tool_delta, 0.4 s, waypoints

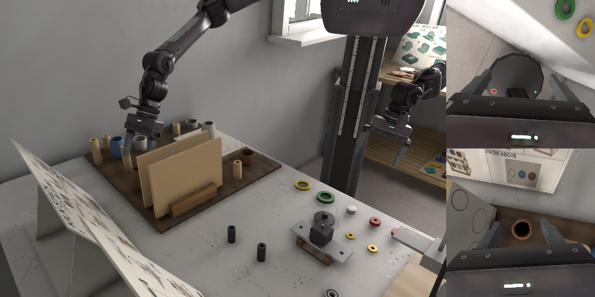R -265 488 829, -27 87 -42, -84 0 54, 76. L 485 532 892, -26 96 -11, -90 -20 40, 110. Base. Camera 1322, -1 49 87, 100 1 0

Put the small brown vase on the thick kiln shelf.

R463501565500500500500 L500500500 B500500500
